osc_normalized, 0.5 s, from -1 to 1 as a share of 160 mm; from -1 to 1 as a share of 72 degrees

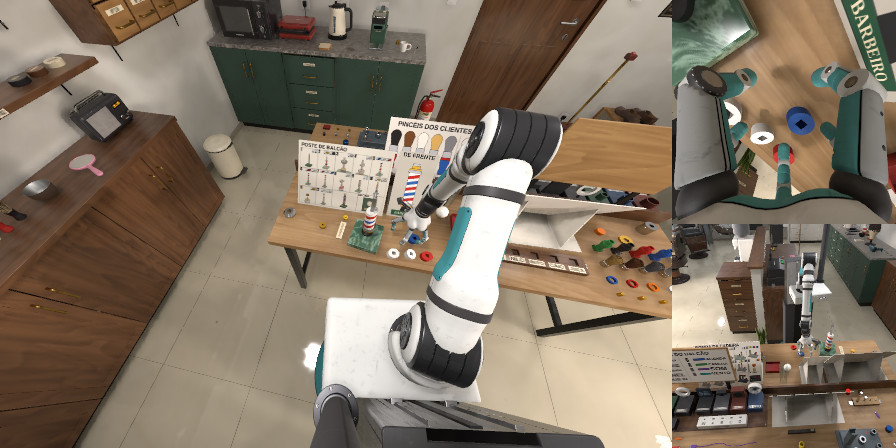R 521 -101 57, 2 12 -99, -17 -98 -12, 104, tips 0 -60 146, 57 -18 147, 35 49 147, -35 49 146, -57 -18 147. Base. Camera 13 188 888, 54 2 -84, 3 -100 0

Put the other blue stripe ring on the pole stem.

[-0.001, 0.007, -0.048, 0.000, 0.000, 0.000, -0.32, 0.000, 0.000, 0.000, 0.000, 0.000, 0.000, 0.000, 0.000, 0.000, 0.000, 0.000, 0.000, 0.000, 0.000, 0.000, 0.000, 0.000, 0.000]
